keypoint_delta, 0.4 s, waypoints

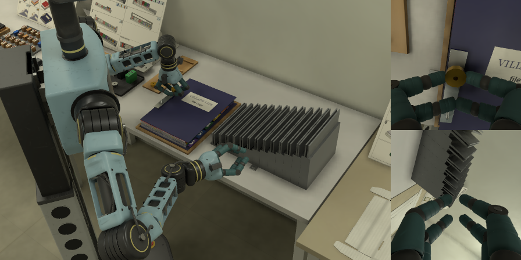R 62 1041 1026, 86 14 48, -22 -76 61, 9, tips 19 -13 131, 19 13 131, -19 13 131, -19 -13 131. L -166 1166 1487, -1 100 0, 88 0 -48, 18, tips 19 17 108, 19 -17 108, -19 -6 101, -19 6 101. Base. Camera 1211, -5 67 74, 100 7 0

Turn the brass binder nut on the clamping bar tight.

R499500500500497503502503497t500501500i500499500m500500500r500501500 L489499516470500494533500505t500495498i500507497m500496505r500504505 B500500500
